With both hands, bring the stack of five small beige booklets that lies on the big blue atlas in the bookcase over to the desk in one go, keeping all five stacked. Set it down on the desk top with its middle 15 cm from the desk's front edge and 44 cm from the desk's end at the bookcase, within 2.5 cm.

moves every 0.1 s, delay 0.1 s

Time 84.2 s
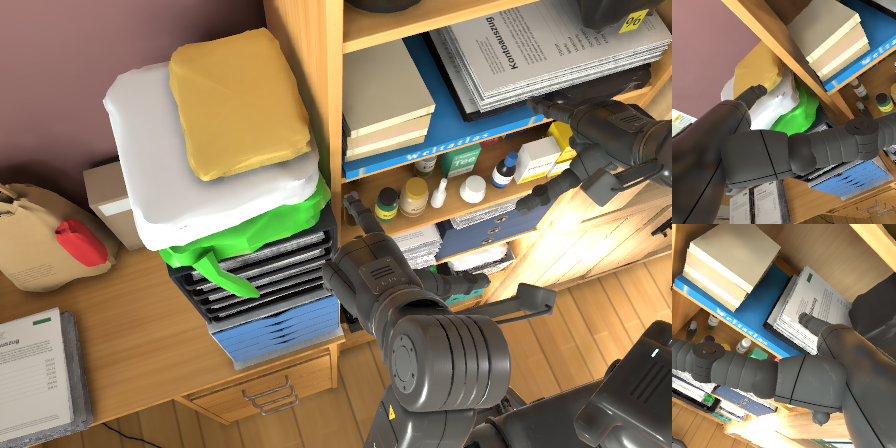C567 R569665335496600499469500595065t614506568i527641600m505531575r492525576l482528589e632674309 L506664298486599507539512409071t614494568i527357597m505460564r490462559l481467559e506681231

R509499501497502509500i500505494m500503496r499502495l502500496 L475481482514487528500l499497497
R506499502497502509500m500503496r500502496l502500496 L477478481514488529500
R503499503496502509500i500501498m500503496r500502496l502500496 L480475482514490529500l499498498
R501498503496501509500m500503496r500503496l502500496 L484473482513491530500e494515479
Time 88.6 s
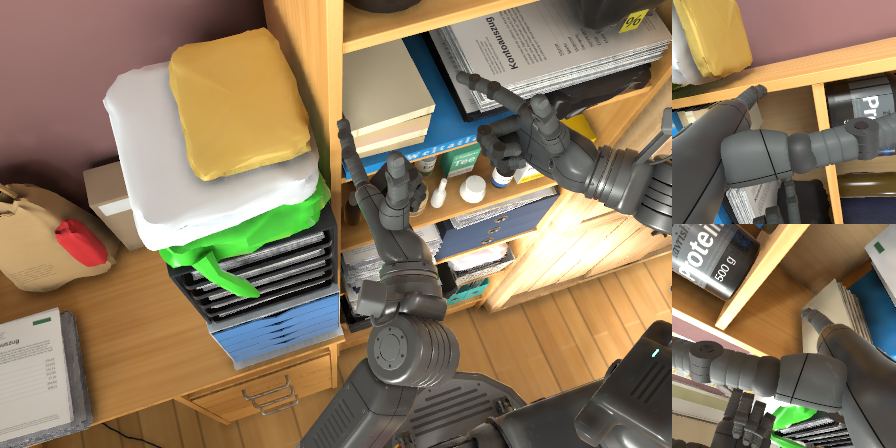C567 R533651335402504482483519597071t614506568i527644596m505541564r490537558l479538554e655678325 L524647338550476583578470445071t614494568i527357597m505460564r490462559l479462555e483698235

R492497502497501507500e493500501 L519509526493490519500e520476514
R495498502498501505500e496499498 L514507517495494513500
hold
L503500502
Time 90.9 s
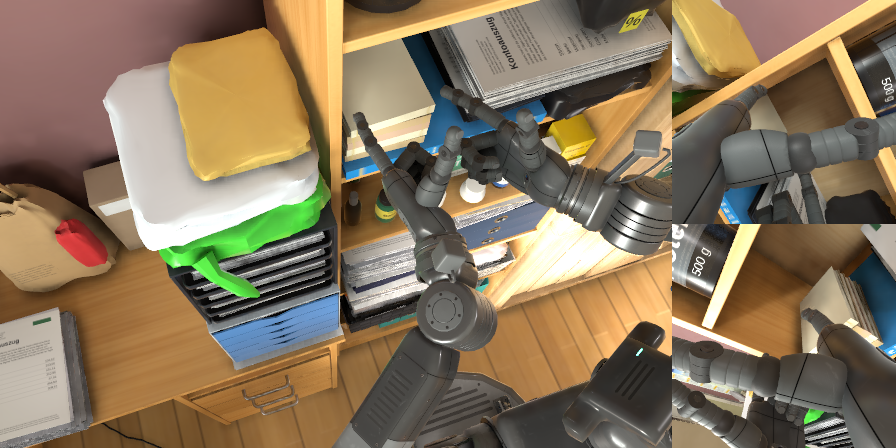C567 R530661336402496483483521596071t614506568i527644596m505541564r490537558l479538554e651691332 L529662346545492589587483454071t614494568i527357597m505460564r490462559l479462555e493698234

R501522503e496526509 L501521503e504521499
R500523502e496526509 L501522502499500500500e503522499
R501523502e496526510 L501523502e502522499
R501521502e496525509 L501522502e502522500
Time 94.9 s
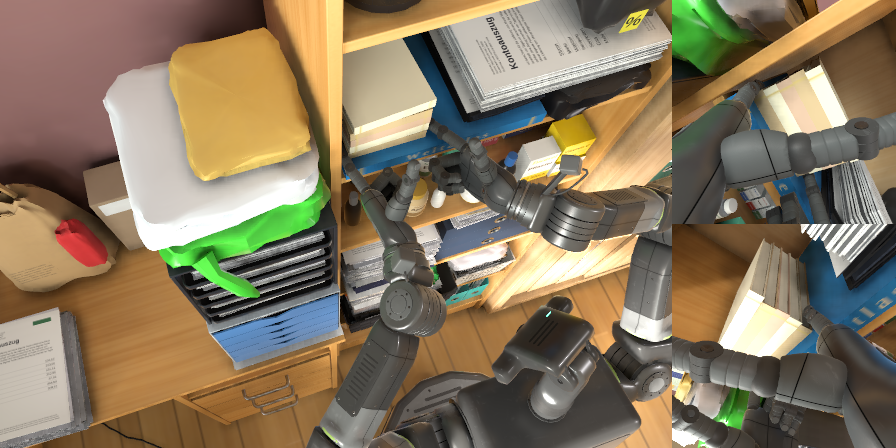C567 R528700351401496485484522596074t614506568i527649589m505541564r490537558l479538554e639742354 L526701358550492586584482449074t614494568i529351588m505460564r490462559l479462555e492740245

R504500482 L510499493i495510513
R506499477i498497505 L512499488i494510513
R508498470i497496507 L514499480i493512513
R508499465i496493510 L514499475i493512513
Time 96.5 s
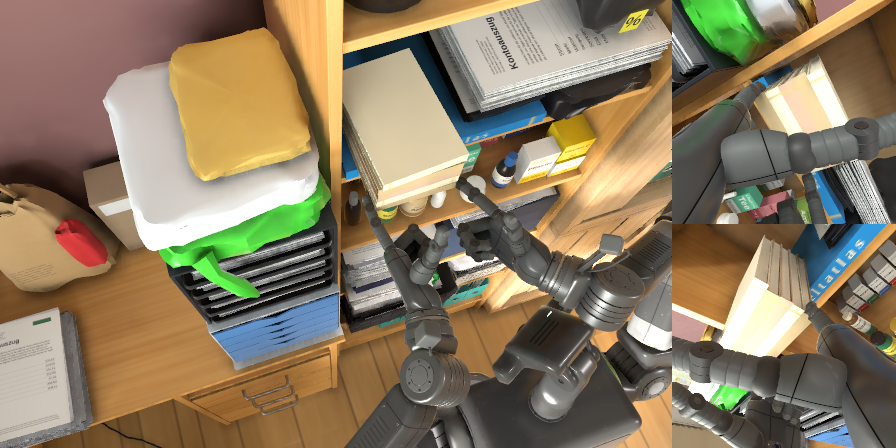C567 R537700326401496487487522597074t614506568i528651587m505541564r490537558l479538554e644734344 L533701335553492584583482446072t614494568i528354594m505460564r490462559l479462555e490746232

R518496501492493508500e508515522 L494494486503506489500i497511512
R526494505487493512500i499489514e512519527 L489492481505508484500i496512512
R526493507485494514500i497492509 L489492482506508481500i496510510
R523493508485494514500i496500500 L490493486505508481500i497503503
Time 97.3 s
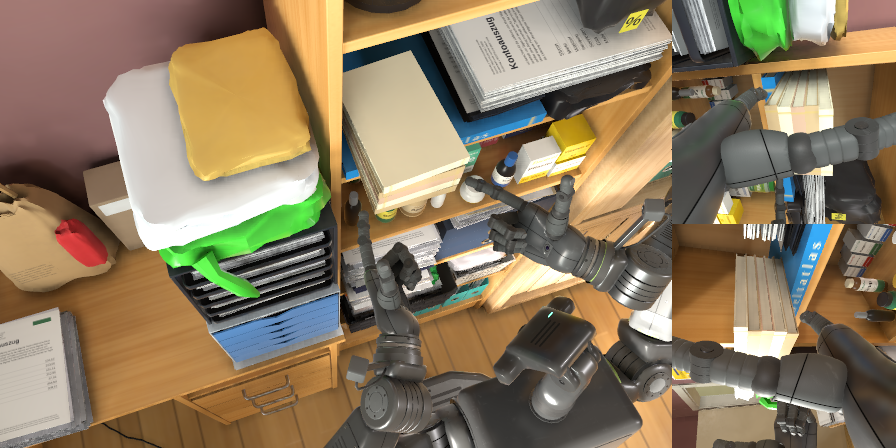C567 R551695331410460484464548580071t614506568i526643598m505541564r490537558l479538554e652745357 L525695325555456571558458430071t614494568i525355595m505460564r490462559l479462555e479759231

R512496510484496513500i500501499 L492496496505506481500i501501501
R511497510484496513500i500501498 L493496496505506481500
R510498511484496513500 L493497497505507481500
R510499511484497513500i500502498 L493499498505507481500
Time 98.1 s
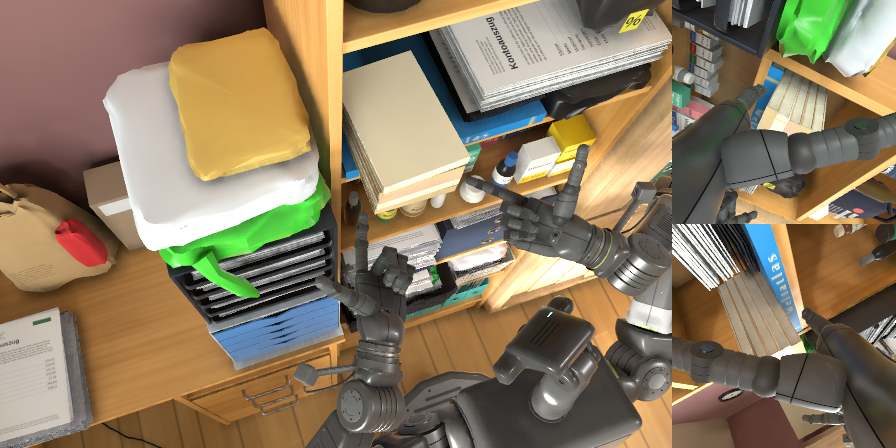C567 R559692340432427502438560551072t614506568i527645596m505541564r490537558l479538554e653755366 L517693322533423555518448417071t614494568i526356596m505460564r490462559l479462555e473768231

R508504513485497513500i500501499 L492503501505506481500
R508504512485497513500i500503496 L492504501505507481500
R508505511484497513500e496513509 L493504501505507481500
R506504509487497510500i500501499 L495504501504505485500
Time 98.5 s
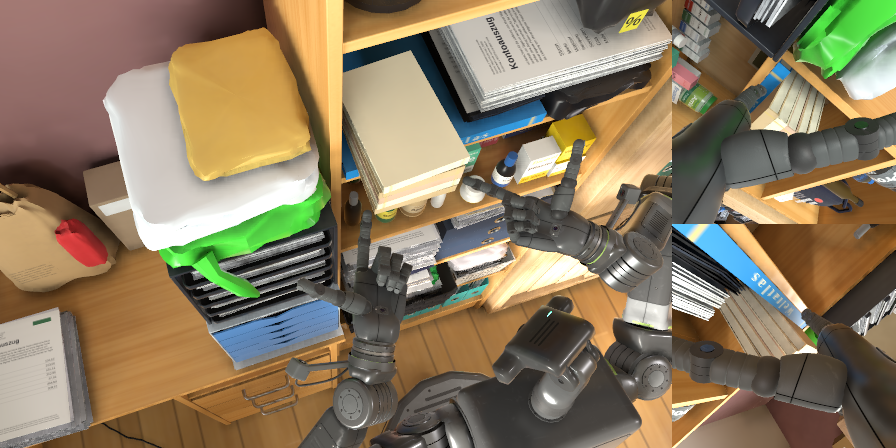C567 R562694345445418516425557534072t614506568i527645596m505541564r490537558l479538554e651761370 L512694322515413547497452412071t614494568i526356596m505460564r490462559l479462555e471773232

R504502505i500501499 L499502500502503492500
R502500502498500502500
R502499500500500501500
hold
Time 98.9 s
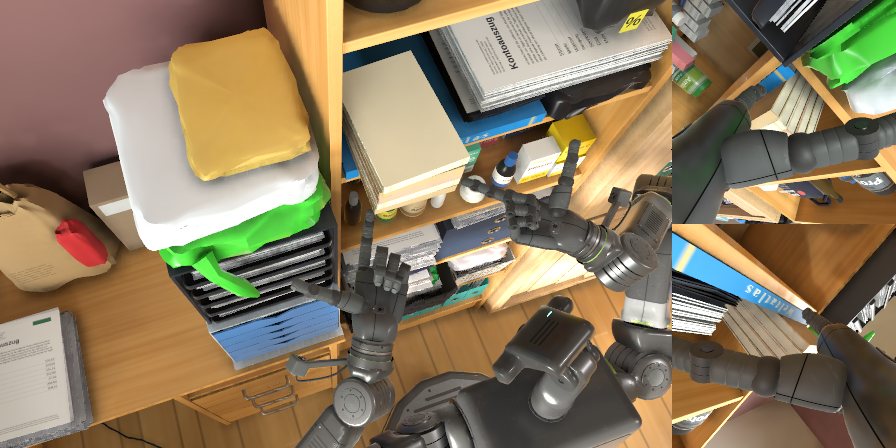C567 R562695347449417521422555530072t614506568i527645595m505541564r490537558l479538554e651762371 L512695322510411545491454412071t614494568i526356596m505460564r490462559l479462555e470774232

L501499500
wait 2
R501499499
R501499498 L501499499
hold
R501500499 L501499499
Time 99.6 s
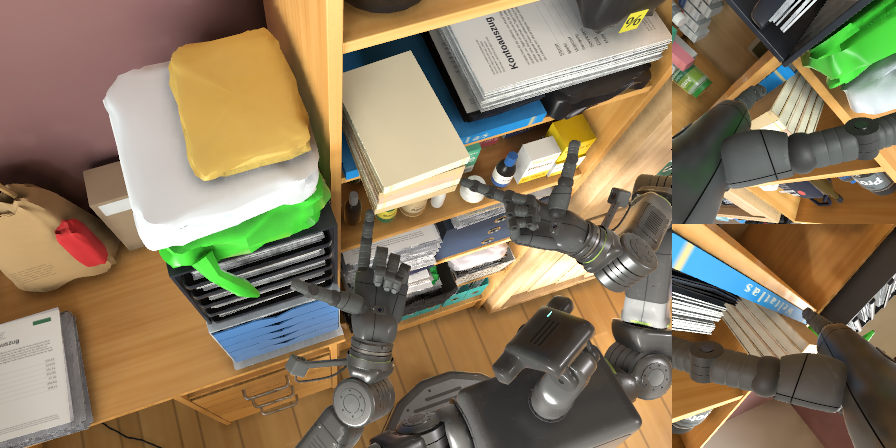C567 R562695347449416520422555530072t614506568i527646595m505541564r490537558l479538554e651762371 L511695322510411545491454412071t614494568i526356596m505460564r490462559l479462555e470774232

hold
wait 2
Lt499494503i501500500m500501504
Lt493471513i504499499m500500525r500503511l501501503
Lt480447519i506498498m500467558r498487548l499498527
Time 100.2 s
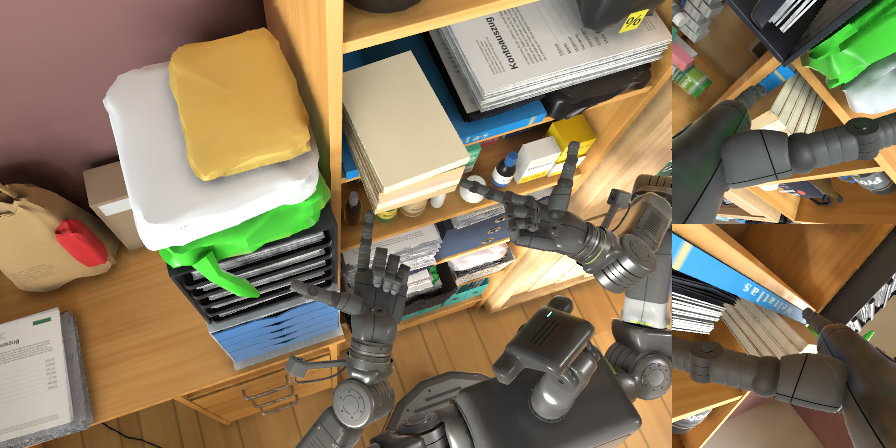C567 R562695346449416520422555530072t614506568i527646595m505541564r490537558l479538554e651762371 L511695322510411545491454412068t614491569i527356596m505461566r490462559l479462555e470774232

Lt460430516i507498497m500409550r492437561l487468549
Lm501388511r487392526l472422531
Lm501418482r489406493l473417501
Lm501465478r494450476
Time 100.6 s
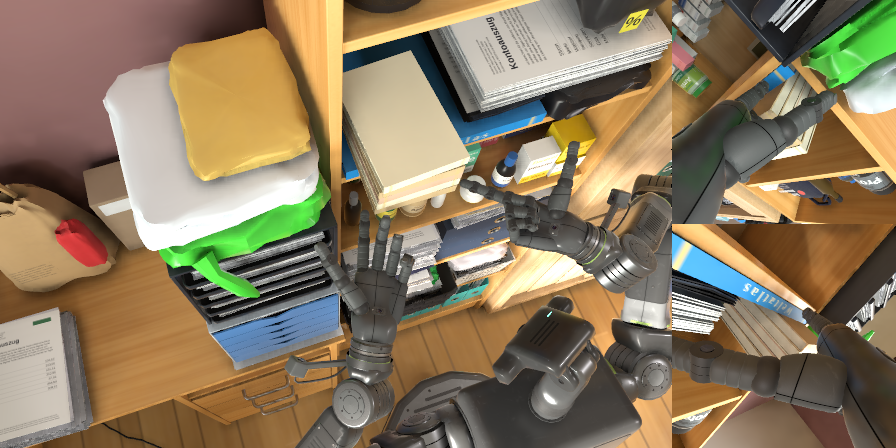C567 R562695346449416520422555530072t614506568i527646595m505541564r490537558l479538554e651762371 L511695322511411545491454412045t578422588i534355594m505368619r481383618l460412605e470774232

Lt493493499m500486486r498485486l496481484
Lr499493492l499494494
Lt509505494m500495494
Lt507501491
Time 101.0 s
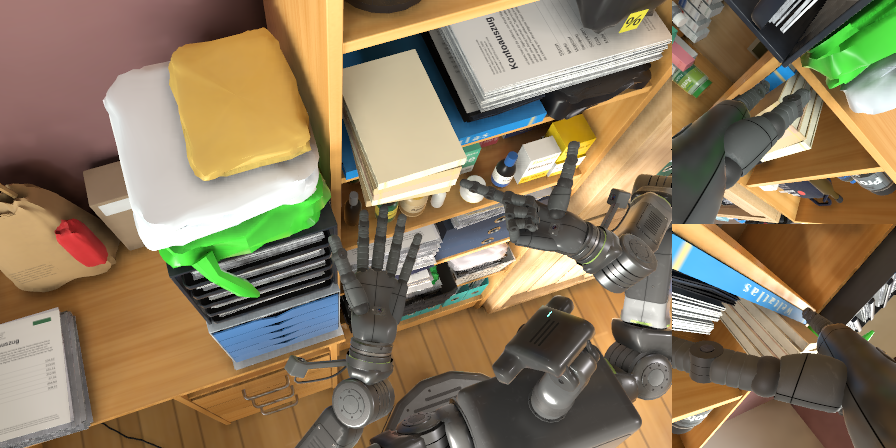C567 R562695346449416520422555530072t614506568i527646595m505541564r490537558l479538554e651762371 L511695322510411545491454412049t570413587i534355594m506343598r477354595l450376582e470774232

Lt509504492
Lt528526491
Lt530532491
Lt528532487
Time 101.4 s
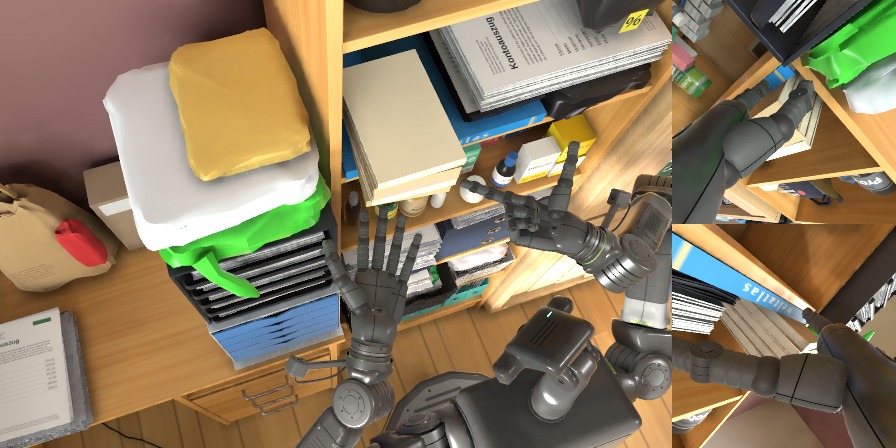C567 R562695346449416520422555530072t614506568i527646595m505541564r490537558l479538554e651762371 L511695322510411545491454412064t592428578i534355594m506343597r477353594l451377583e470774232

Lt521531475
Lt516530474
Lt511529476
Lt505530480
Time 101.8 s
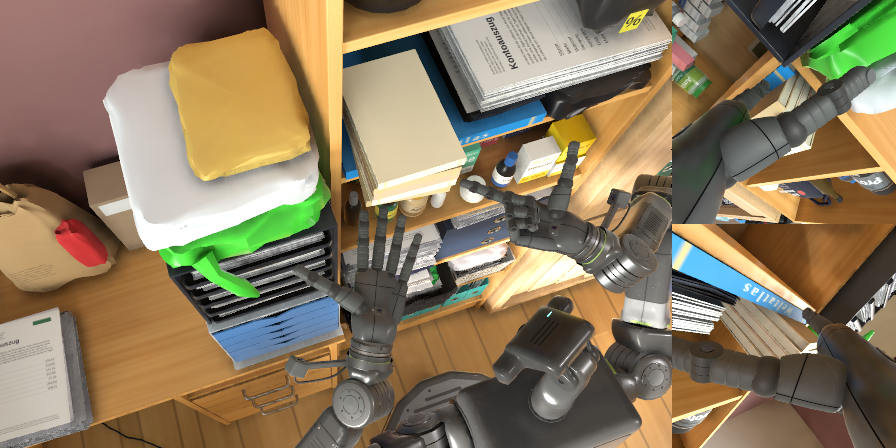C567 R562695346449416520422555530072t614506568i527646595m505541564r490537558l479538554e651762371 L511695322510411545491454412096t620467552i534355594m506342597r477353594l451377583e470774232

Lt500528483
hold
Lt499511494
Rl500499500
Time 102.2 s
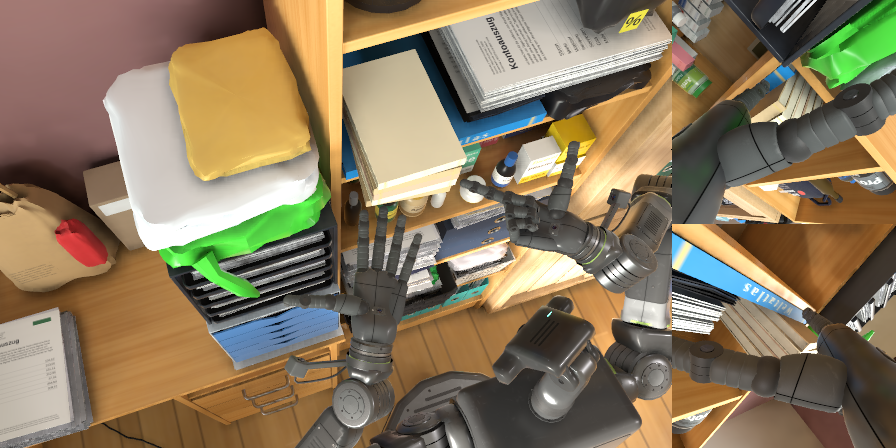C567 R562695346449416520422555530072t614506568i527646595m505541564r490537558l479538554e651762371 L511695322510411545491454412096t622497532i534355594m506343597r477353594l451377583e470774232

Rt500508501i500499501m500499503r500500501
Rt496535506m500501528r500498513l500499502
Rt479568507i500499501m499537559r499511545l499501524
Rt451583506i500499501m499597546r494559560l491529548
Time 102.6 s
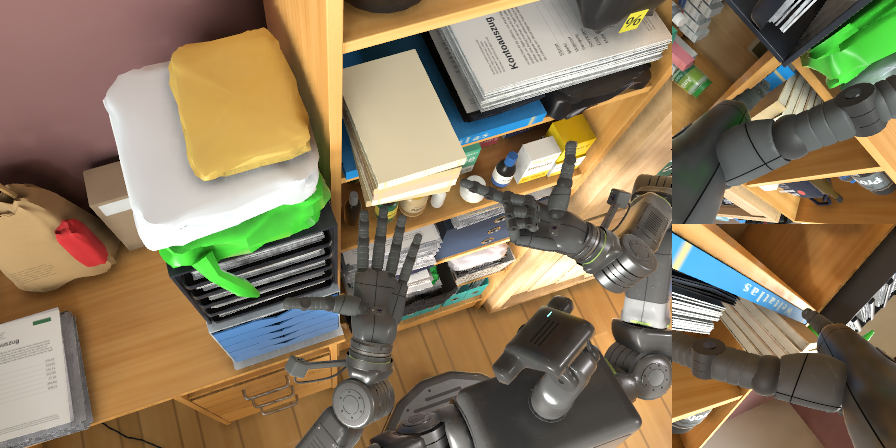C567 R562695346449416520422555530051t614525571i527644596m505538580r490535566l479537556e651762371 L511695322510411545491454412096t623496533i534355594m506342597r477353594l451377583e470774232

Rt445565503m499605514r493604529l480572537
Rt459535500m500577480r494592500l479582507
Rt481512499r497550481l488555488
Rt492504499m500511490l499520488
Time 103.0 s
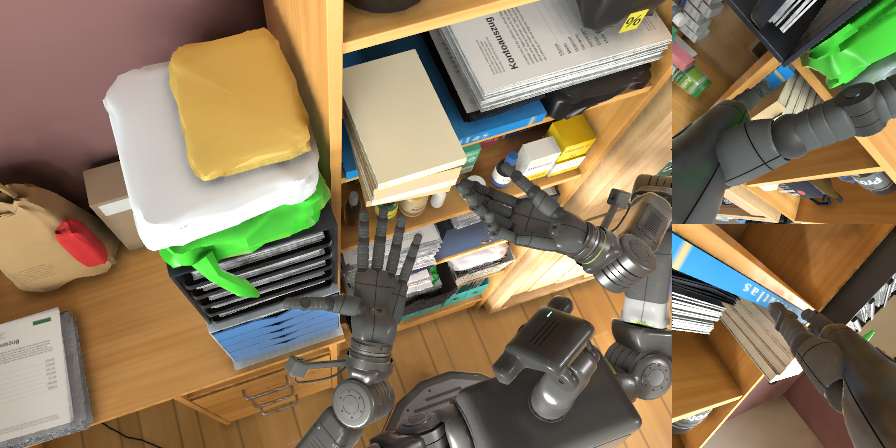C567 R562695346449416520422555530029t561601575i526644597m504646609r483634608l459609596e651762371 L511695322510411545491454412096t623496533i534355594m506343597r477353594l451377583e470774232

R501499500r499508492l502507494 L501498501
R492497500t497501500l502505495 L502497512500501500500
R479495501m500501499 L502494525500503500500
R474493503501500500500 L503493529
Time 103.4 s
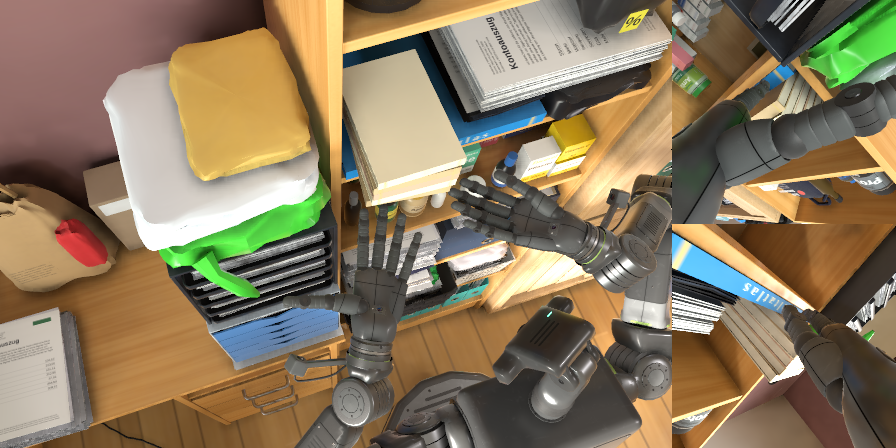C567 R561694346449416520422555530030t555603575i526644597m504653602r482644599l460621587e649762371 L511694323511411545491454412096t623496533i534355594m506342597r477353594l451377583e470773233

R478492505t500501499 L504491524
R488488504 L505488514
R497485501 L505484506
R502485499 L503484500
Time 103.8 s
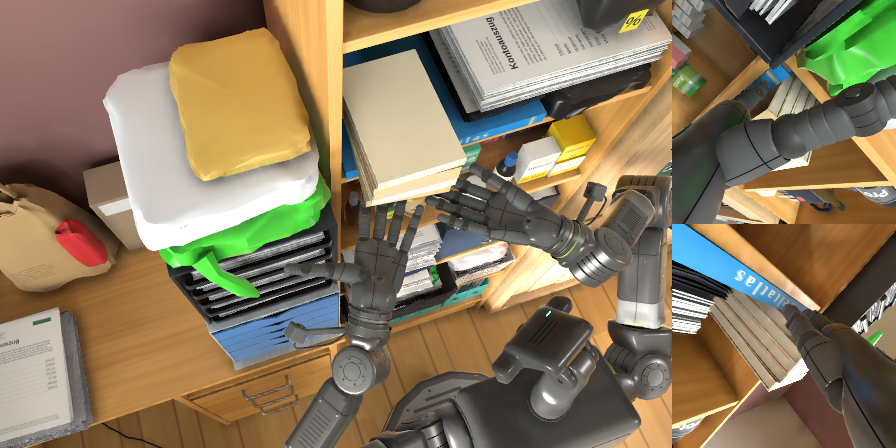C567 R552690348449416520422555531029t556604574i526644597m504654602r482645598l460623585e642759369 L512690333511411545488454412096t623496533i534355594m506342597r477353594l451377583e474764236

R503488498t501500500 L502488499
R503492495 L503491495
R505495491 L505493490501500501500
R508498483t497501500e504491494 L507495482
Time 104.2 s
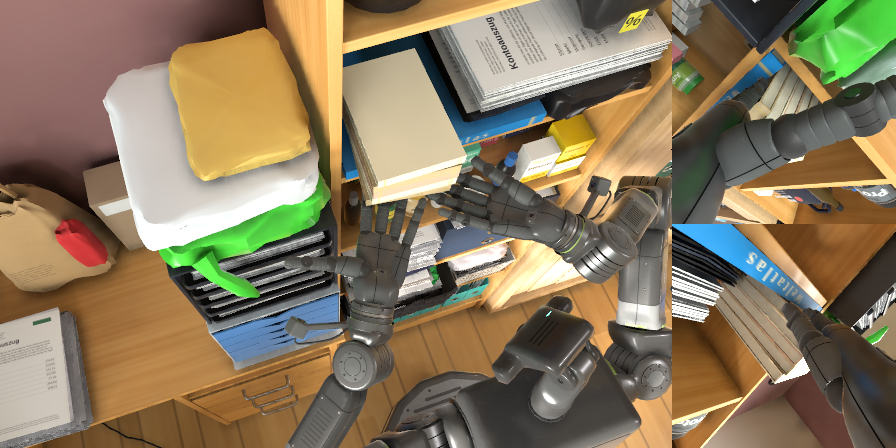C567 R552687347449416520422555531031t557604574i527645595m504654601r482645597l460623585e641757368 L513687333511412546489453413096t623497533i534352590m506342596r477352593l451377583e475762235

R510498477500499501500t496501500i500498502m500499501r501500500e504491494 L509496475
R512498475500495501500t497501500 L511496471
R513498478500490500500t502499500r500499500 L511497470
R513499482500488500500t502499500i499498502 L511497473
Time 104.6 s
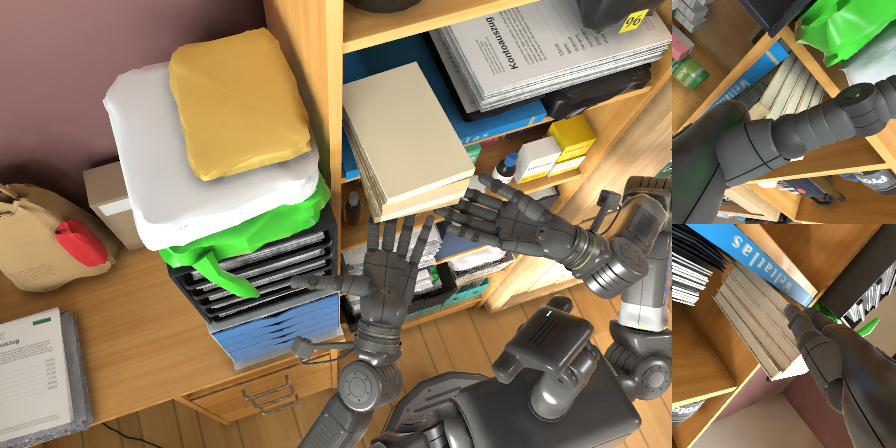C567 R555687340448416518421555529029t553605574i527644596m504654602r483645597l460623585e643755366 L515687325512412546489453413096t623497533i534352590m506342596r477352593l451377583e475764232

R511499484500490501500 L510497476
R508499486500494501500i499498503m500499501 L508497481
R506498489500496501500i499498503 L506497486
R503498493 L504502493501499500500
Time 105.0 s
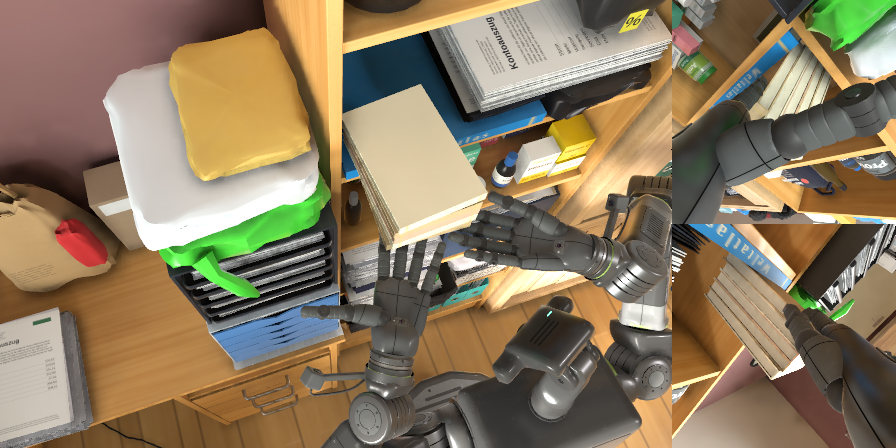C567 R559687333446416512418555518030t555604574i527644596m504653602r482644597l460623585e644756367 L519687315512412546489453413096t623497533i534351590m506342596r477352593l451377583e475768228

Ri499498502 L504508499500497500500m499500500
Ri499498502 L502511507499497500500m500501501
L498510514498498501500
Ri499496505 L495507523
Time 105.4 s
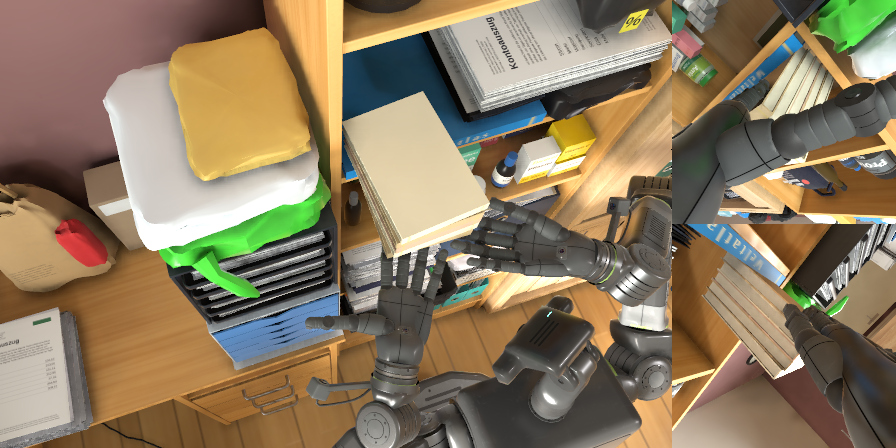C567 R559687331446417511418555516031t555604574i527646594m504655600r482644597l460623585e644756367 L519690314511412547492452413096t623497533i535354594m505342597r477352594l451377583e475768227

Ri499495506 L495504530
Ri499494507m500497504 L500502536
Rm500496505 L506499538
Ri500494507 L510497533
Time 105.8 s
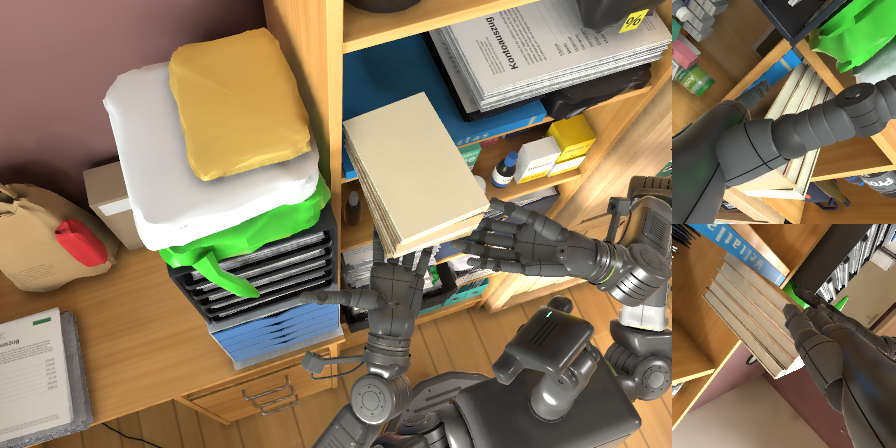C567 R559687331446417511418556516032t555604574i526646594m504655599r482644597l460623585e644756367 L517692326511413548492451413096t623497533i534355594m506345601r477352594l451377583e475765231

Ri500493507m500496505 L510494523
Ri500493507m500496505 L507491513
Ri500493507m500496505 L504487505
R502496499i500493507m500497503 L503485501
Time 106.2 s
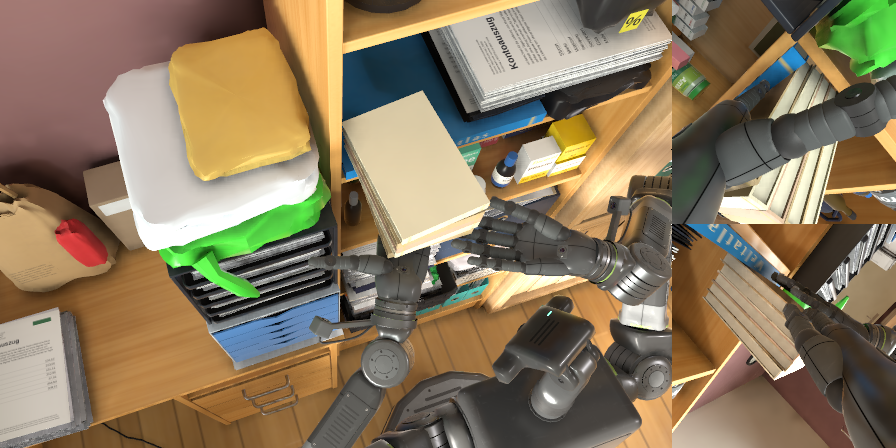C567 R559687332446417511418556516030t555604574i526644596m504654601r482644597l460623585e644756367 L520690336511413548492451413096t623497533i534355594m506345601r477352594l451377583e479756236

R502493499i500493507m500496504 L502485500t499503498
R502491499i499493507m500497503 L502485499t499504498m500498497
R502490498 L502485498t499504498
R502492498m500500499 L502487497
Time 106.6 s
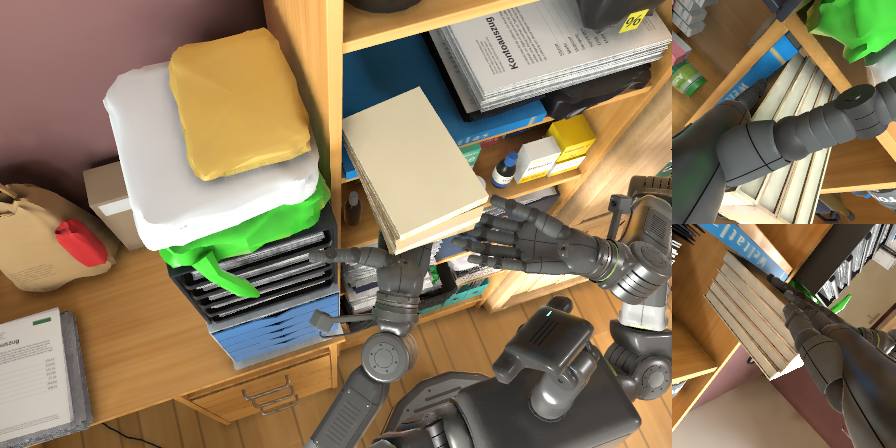C567 R559685332446416511418555517026t555604574i527640600m504651605r482644597l460623585e644755367 L520685337511414550492449414096t622500531i534351590m505343598r477352594l451377583e482753235

Ri499497503m500502497 L502488498t499502499m500499498
R502498499i499498502m500503497 L502492499503500500500t500500499
Ri499499501 L502494499
Ri499500501 L502495499
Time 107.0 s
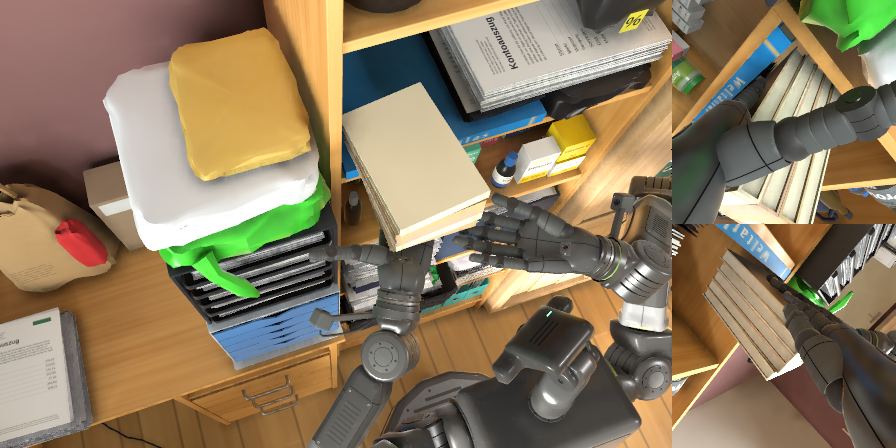C567 R559683331446416511418555517027t555604574i527639601m504652603r482644597l460623585e644755366 L520683337511414549492450414096t621501530i534351589m505343597r477352594l451377583e483752235

Ri499500500
Ri499501500
Ri499501499
Ri499501499 L503494497
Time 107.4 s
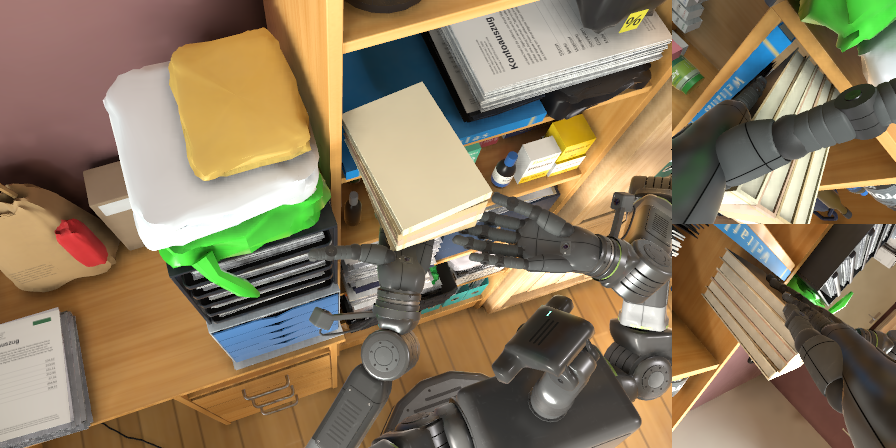C567 R559683332446416511418555516029t555604574i527643598m504653602r482644597l460623585e644755366 L520683337511414549492450414096t622500530i534351589m505342597r477352594l451377583e483752235

Ri499499501 L503494496503500500500
Ri499500500
Ri500500501 Lt500499501m500502503
Lt501498503
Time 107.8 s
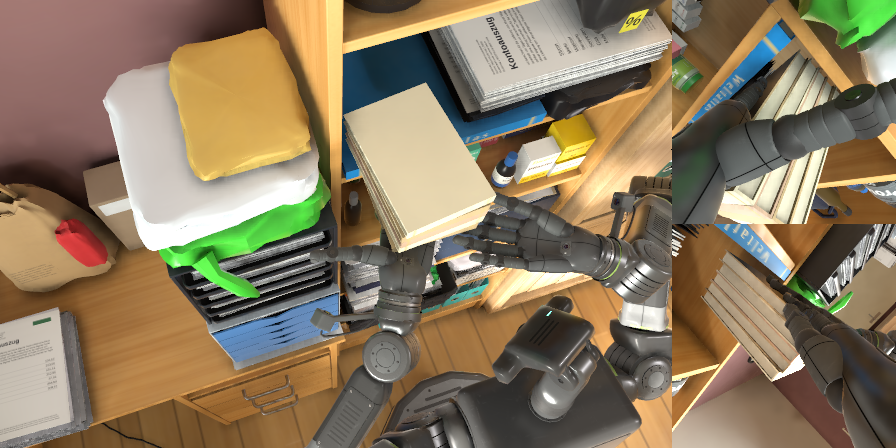C567 R559683332446416511418555516030t555604574i525644597m504653602r482644597l460623585e644755366 L521683336511413548492451413096t622500530i534352590m506342597r477352593l451377582e483752235

Ri501499501 Lt501497504
Ri501496504
R503498498500499500500i501499500 L503493496503500500500t498506497
R504496496501498500500i501500499 L504492492505500501500t499507495
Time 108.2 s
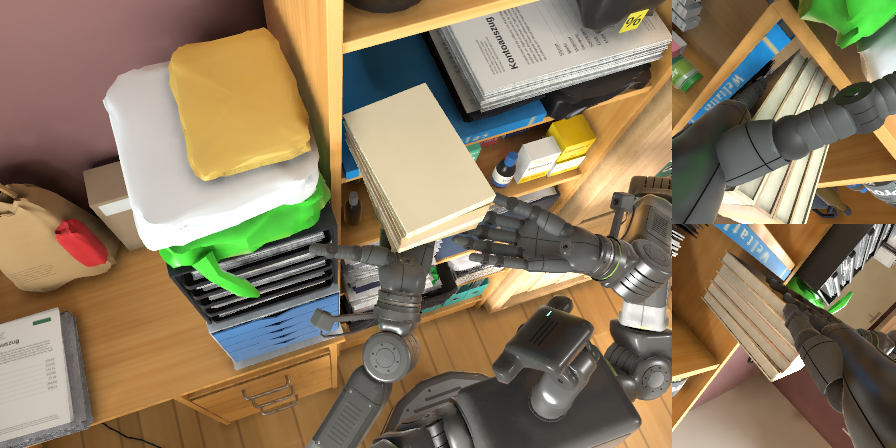C567 R559684332446416511418555516029t555604574i526642599m504653602r482644597l460623585e644755366 L520683336511413548492451413096t623493536i534351589m506342597r477352593l451377583e483752235

R507493492501496501500i501502497 L506490486505500502500
R509491488500494501500i501502496 L508489481
R511489483500492501500i502502496 L510487474502499500500
R512488477501490501500i502501496 L512486468502498500500
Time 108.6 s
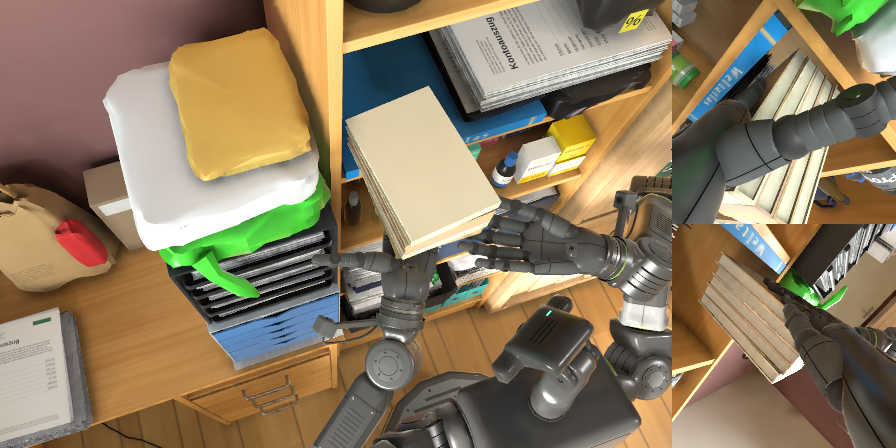C567 R561681329445417508417555511029t555604574i526642599m504653602r482644597l460623585e644754366 L522681331512412546493453412096t622497533i534351589m506342597r477352593l451377583e483753232

R513489472501491501500 L513486461502496500500
R513489468500493501500i501498500e501488490 L514487455502492500500
R511490467500495500500i501501497 L512488453502487500500
R507492471501496500500i501503495 L510489455502483500500
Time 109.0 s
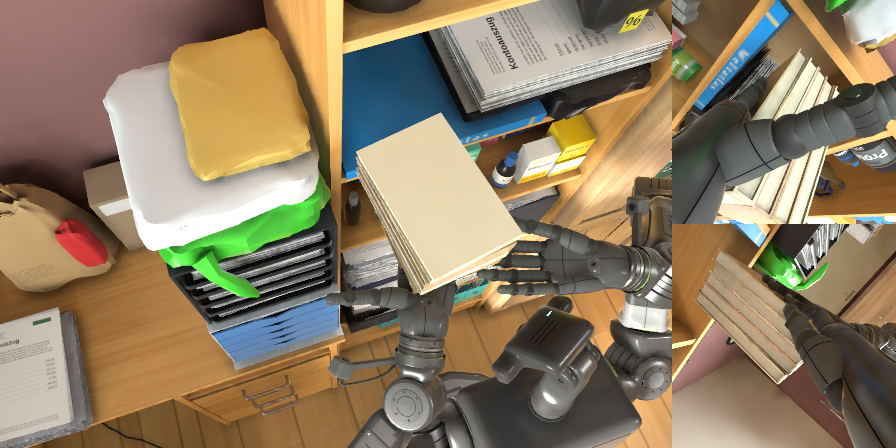C567 R565678319445416502416555502030t555604574i527644595m504654601r482644597l460623585e644752364 L526678318509412546498453412096t622497533i534351590m506342597r477352593l451376582e486754226

R503494477i500500501r500501500 L507491461502481500500
R499495482500498501500i499501500r501501500 L504492467502481500500
R492495487500498501500i499501501 L498491473502481500500
R483494491500498501500i499499503r501498503e489492492 L490490477502481499500
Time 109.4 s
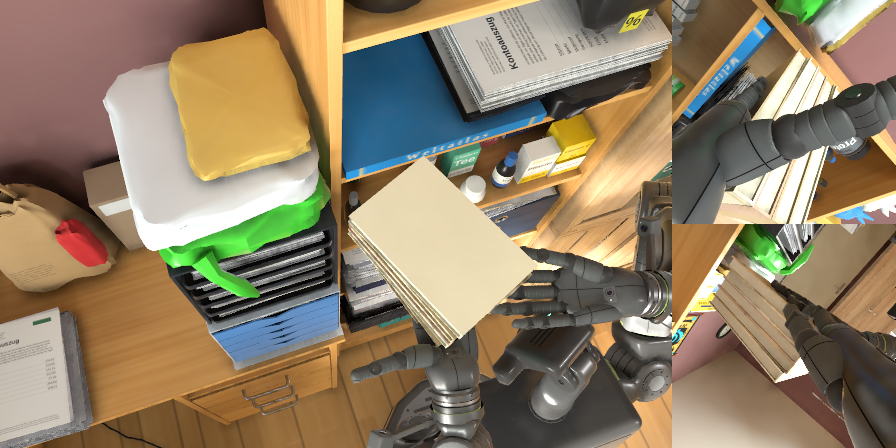C567 R566675307445417498417555498031t555604574i527645593m504655601r482647595l460623585e642746359 L528675300496412547523453415096t622497533i534351590m506342597r477352593l451376582e498753215

R471492494500497501500i499498504m501498502e489490489 L479489480502481499500
R460491494500497501500r501497503e481489487 L468487481503481500500
R452490494500497501500i500498502r501497503e469492486 L459487482503483500500
R447491492500497500500m500498502e461493484 L454488483502485500500
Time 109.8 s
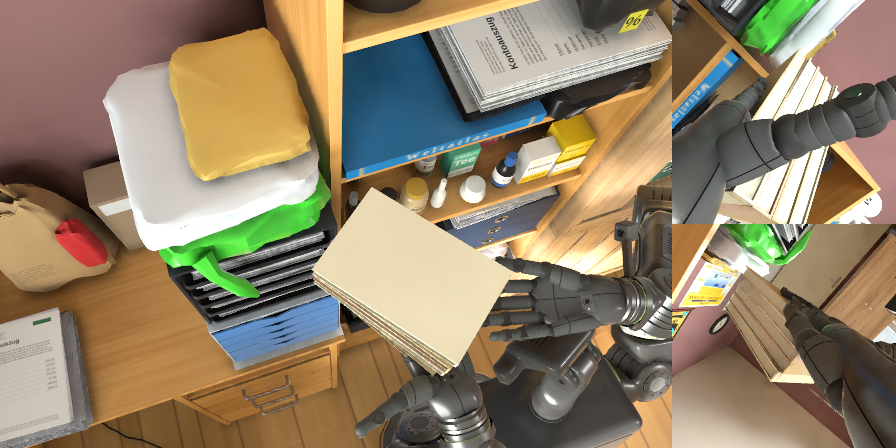C567 R553673304445416496417555495030t555604574i527645596m505653602r483645597l460623585e634743354 L518672291483412544544453423096t622497533i534351590m506342597r477352593l451376582e501754211

R446492491500497500500e462494481 L452489484501488501500
R447493490500497501500m500499501e472489475 L453489484502490501500
R449496489501496501500r499499501e482486472 L453493483502493501500
R449500487504495501500e484485470 L452497483502496501500
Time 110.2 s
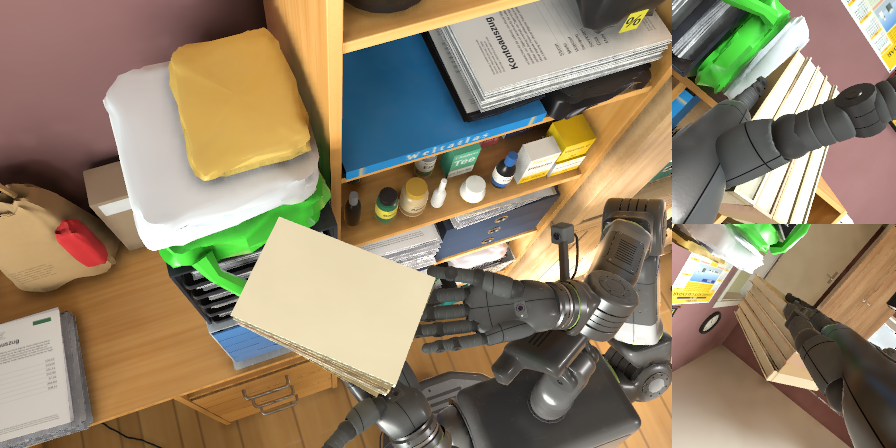C567 R532670301445417494417555492029t555604574i527644597m504653603r483645598l460623585e624740348 L500670284477412541555453431096t622497533i534351590m506342597r477352593l451376582e497758212

R454508486508493502500e486489475 L455504485502498501500
R461516486513493503500e488494482 L461511488
R470522488516493504500e490499490 L470517491
R477525489518493504500m500501500r500501499 L476518493
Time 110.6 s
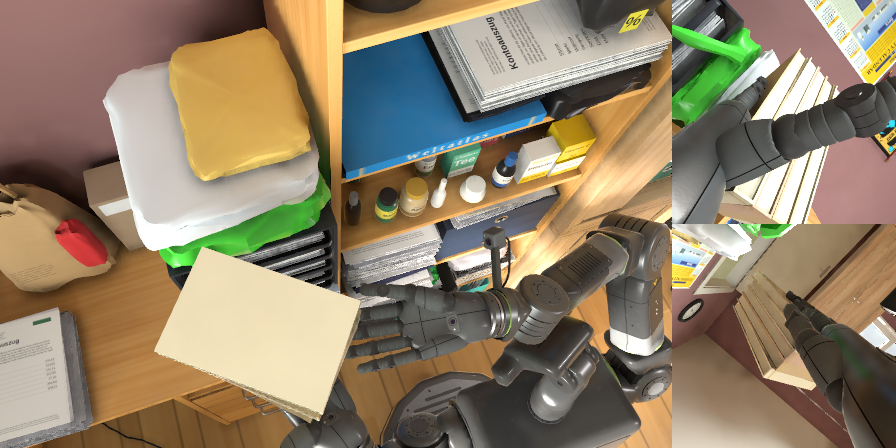C567 R513673294448417481416554490029t555604574i527644596m505653603r482644598l460623585e619736338 L481673277475412540558453433096t622497533i534351590m506342597r477352593l451376582e487767213

R481528489518493504500m500501499 L480520494
R482530490518493504500i500498503 L481521495
R483534490518494505500m500501498 L482525495
R485538491517494506500i500497503m500503497 L483528495
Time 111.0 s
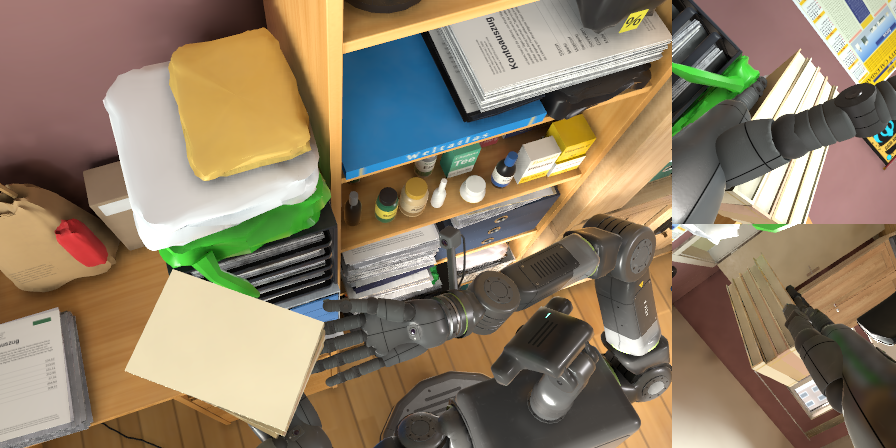C567 R504684288455422456414551495029t555604574i527645595m505652604r482645597l460623585e613739339 L471682274475412540558453433096t622497533i534351590m506342597r477352593l451376582e477780217

R489544492516494506500i500497503m500503497 L488535497501501501500
R494551494514494505500 L492543499501502501500
R498555495512495503500m500502498 L496548500502504501500e465543593
R500557495510495501500 L498551501502506501500e476536599
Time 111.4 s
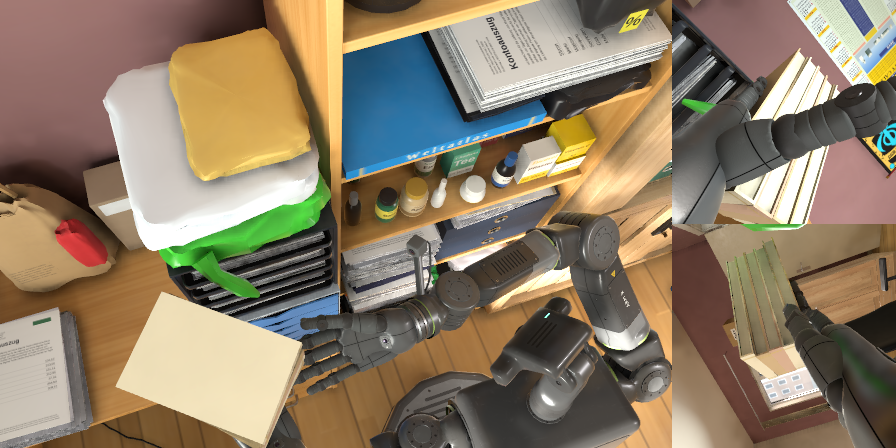C567 R499703284465431437411546499030t555604574i526644596m505654602r482645597l460623585e604750348 L465698271475412541557453433096t622497533i534351590m506342597r477352593l451377582e464797233

R500557494509496500500 L497553500502506501500
R499557493509497499500m500500499 L496554499502506501500e501534569
R499557492508497499500i501499502m500499501 L496554498502506501500e507542548
R499558493508497500500m500498502 L497555498e511548532
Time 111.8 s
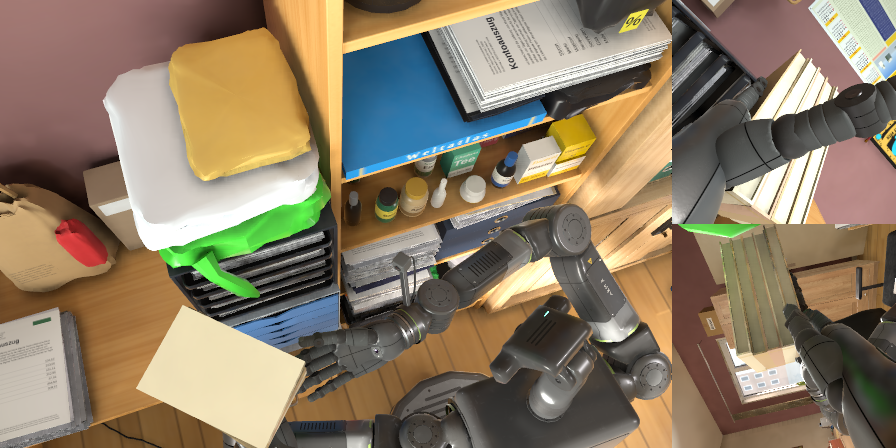C567 R498730282468441426411546501030t555604574i526643597m505655600r482645597l460623585e599767358 L463724271480412542551453427096t622497533i534352590m506342597r477352593l451376582e458815271

R499559493507497501500i502499502 L498554498502502501500e515552523
R500558494507497501500i502496504 L499552497e519554516
R502557493507497502500i501495505 L501551494e524555511
R503556491507497502500i501499500 L503551491e529556507
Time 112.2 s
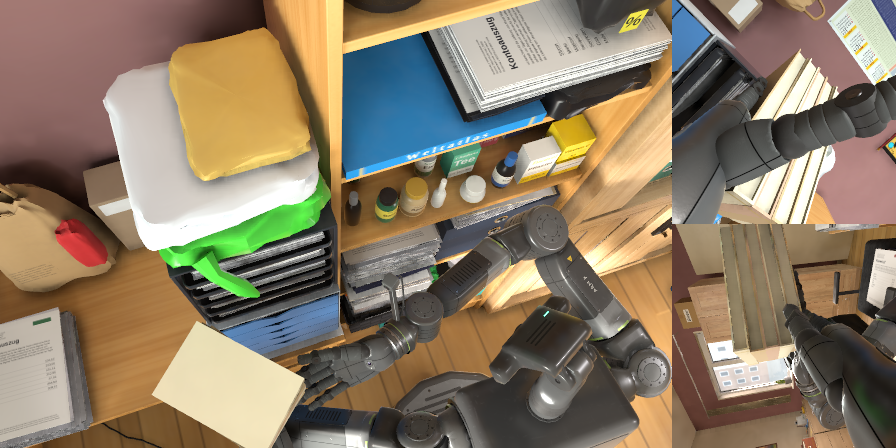C567 R497751279471447420411546502029t555604574i527643598m505653602r482645597l460623585e595780362 L461745271481412543548453426096t622497533i534352590m505342597r477352593l451376582e463831277

R503557489507497502500i502502497 L503552491501499501500t499503498e534558505
R502557489506497502500i502503495 L502552491501498501500e542560503
R500557492505498502500i502502495 L500552493502498502500t499503497e552559504
R498556494503499501500i502502495 L499552495502498502500e560557505
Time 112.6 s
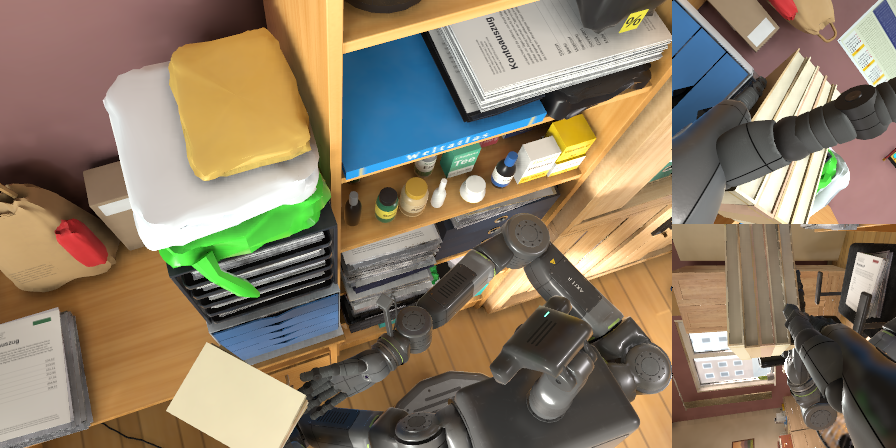C567 R497775276475454415410544502028t555604574i526641600m505653602r482645597l460623585e593798363 L461768267479412543549452427096t622499531i534351589m505342597r477352593l451377583e476854278

R493556501502501500500 L496552501502496502500t500499501e569552509
R487553509502503499500 L492549508502493502500e567538522
R483551516501505499500i502503496 L488547516502491502500e559520540
R482550518501506499500i501500500e500532491 L486546520502491501500e549505549
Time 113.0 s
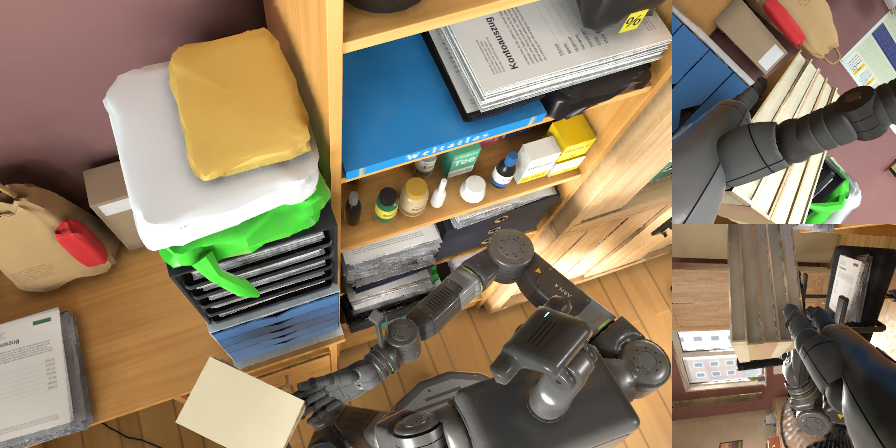C567 R493801277474457413410544505029t555604574i527643595m505653602r482645597l460623585e592819361 L458793268477412541555453431096t622499531i534352590m505342597r477352593l451376582e507876286

R485550516501506499500i501499502e501529490 L489546519502493501500e542498543
R490550511503505500500i500499501e502526490 L494544513l500501501e536497531
R496549505505503500500i500498503e502524491 L498542508e527497520
R500542501507501501500 L500537504e512493518
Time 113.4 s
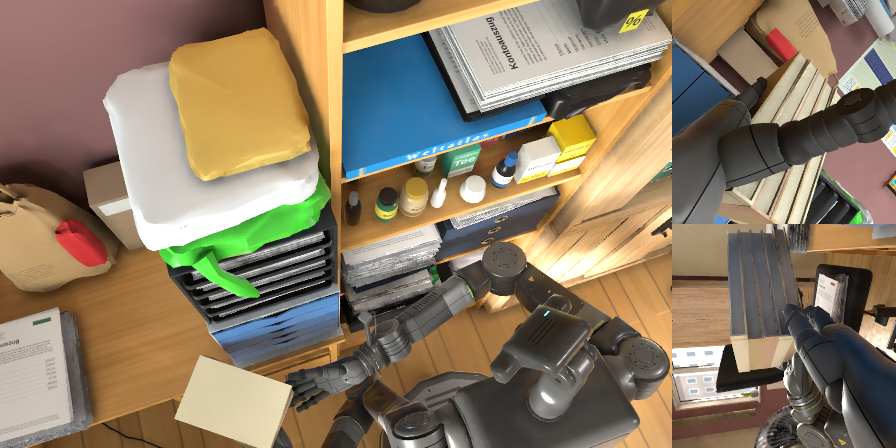C567 R487819282468458415411545512030t555604574i528644595m505653602r482645597l460623585e592828358 L454811274473412539560453435096t622499532i534352590m505342597r477352593l451376581e520876298

R501536499507500501500i499500502 L501529503l500502503e499489520
R502529499506500501500i499502498 L501522502e495490515
R502522498505499500500i499500501 L502515502e497493509
R502515499504499500500 L502509501e496495506
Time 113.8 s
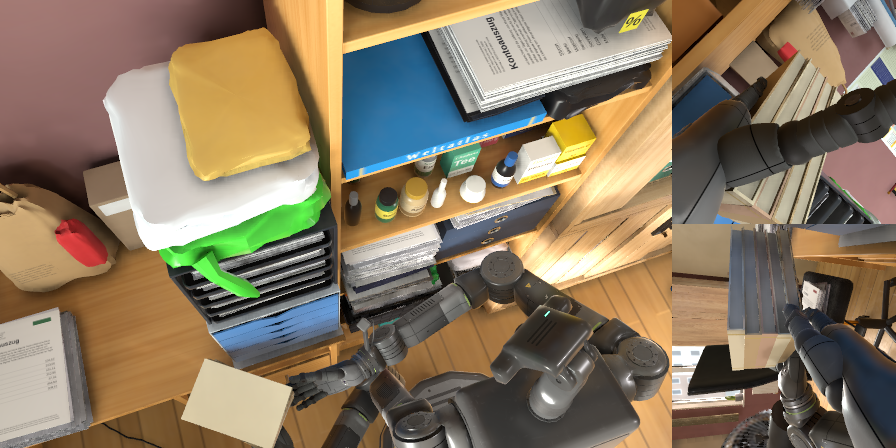C567 R487836282468466412411543516030t555604574i527644595m505653602r482645597l460623585e593835356 L453827275473412539560453435096t622499532i534352590m505342597r477352593l451377583e524874305

R502507499 L502502500e494495504
R502502499 L501498500e494497502
Le496498501
hold
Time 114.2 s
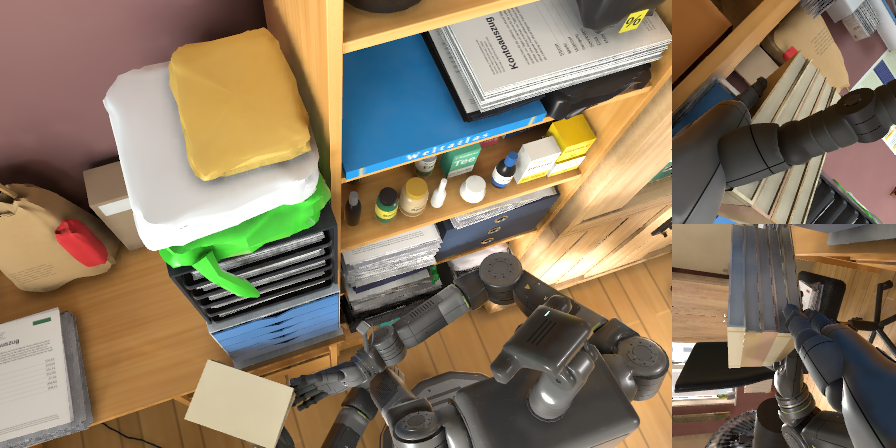C567 R487839282468468411411542516029t555604574i527643597m505653602r482645597l460623585e593835356 L454829275474412539560453435096t622499532i534352590m505342597r477352593l451377582e523873306

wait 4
R502498499
hold
hold
L501495500
L497495500
L492496499501500501500e497503492
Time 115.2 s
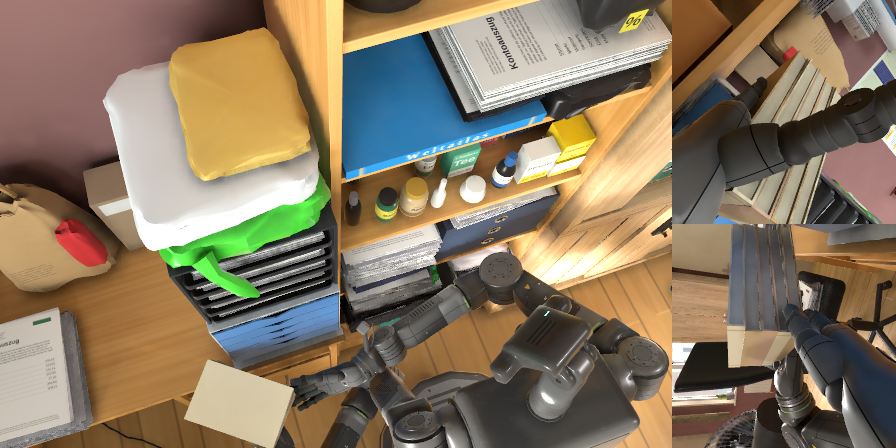C567 R487839282468468411411542517029t555604574i526643597m505653602r482645597l460623585e593835356 L453830275474412539560453435096t622499532i534352590m505342597r477352593l450377582e523873306

R501500499 L484497498e497506486
R501501499 L479500498501500500500e492505486
R501503499 L473504498e485501489
R503505500 L471509498501500500500e481499490
